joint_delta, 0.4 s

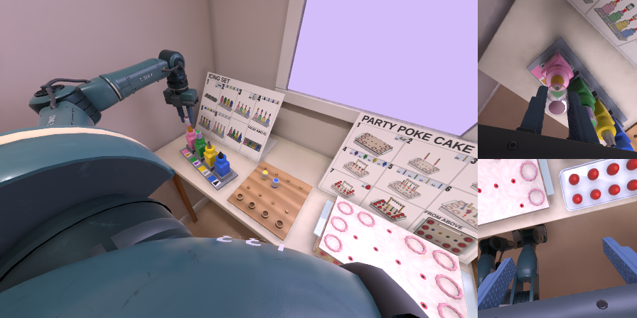R joints 96 87 -70 127 -73 111 -137, 300 -361 293, 0 0 -100, 0 -100 0, 110. L joints 64 81 -58 79 -95 95 -156, 412 567 174, 0 0 -100, 45 -89 0, 25. Torso joints 404. Base. Head 38 46. Camera 93 50 533, 55 43 -72, 62 -79 0

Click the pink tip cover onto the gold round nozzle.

L494500497501501491502491 B500500500 E499500
